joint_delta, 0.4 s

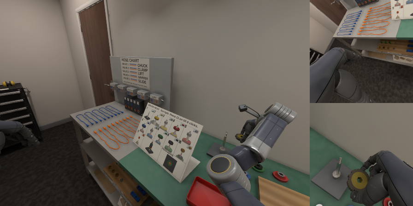R joints 11 81 54 60 -36 -84 -14, 626 -507 192, 16 20 -97, 79 -61 0, 33, tips 15 14 124, 15 79 125, 6 44 63, -10 42 56, -22 41 51. L joints 64 89 -31 101 77 -116 24, 429 340 332, 0 0 -100, -100 0 0, 96, tips 15 12 123, 21 -106 124, 4 -106 125, -13 -107 122, -28 -104 102. Torso joints 545. Base. Camera 132 -9 594, 92 -9 -37, -9 -100 0

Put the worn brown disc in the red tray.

R502500500486499508506485t502525495i503475495m500500500r500500500l501499501 L495499492493493506497500 B399517450
